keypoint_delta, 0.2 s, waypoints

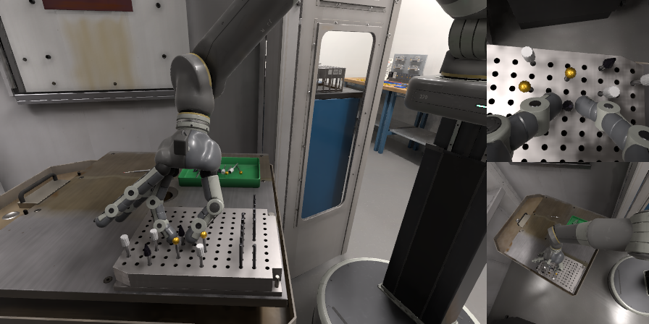R -107 291 355, -8 86 -50, -100 -7 3, 13, tips 0 -18 176, 30 124 157, 0 18 178, -30 124 157. Base. Camera 359, 0 41 91, 100 0 0

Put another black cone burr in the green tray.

R501502500491498499507499499t500505500i500500500m500495500r500500500 B500500500
